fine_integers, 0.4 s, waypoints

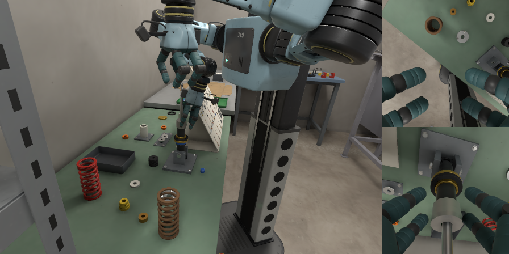R 297 -11 192, 27 -7 -96, 25 97 0, 43, tips 19 -29 131, 19 30 131, -19 30 131, -19 -30 131. L 400 259 396, 0 0 -100, 20 -98 0, 37, tips 19 26 111, 19 -26 111, -19 -26 111, -19 26 111. Base. Camera 522 731 511, -29 -87 -40, -95 30 3
29692,-1105,19188,3669,28384,-482,4297,1867,-2933,13081,1857,2984,13089,-1857,2987,13140,-1857,-2970,13101,40021,25945,39570,31224,3214,-1,3670,1856,2645,11090,1857,-2645,11076,-1857,-2624,11054,-1857,2604,11088,0,0,0

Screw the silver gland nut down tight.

29746,-1151,19133,3176,28454,-449,2930,1867,-2200,13084,1857,2234,13092,-1857,2845,13133,-1857,-2358,13102,40037,25972,39553,31238,3206,-78,3679,1855,2585,11079,1857,-2675,11086,-1857,-2656,11049,-1857,2628,11078,1,-3,1
